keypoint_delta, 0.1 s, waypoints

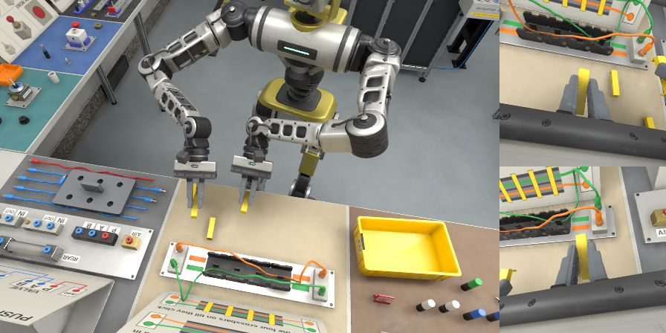R -137 754 410, -3 64 -76, -100 0 4, 15. L 4 764 429, -17 64 -75, -97 0 22, 15. Base. Camera 877, 2 81 58, 100 -2 0

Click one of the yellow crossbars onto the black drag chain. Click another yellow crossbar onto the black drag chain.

R565477496502501503532501498 L581484447508501500480501506 B499500500
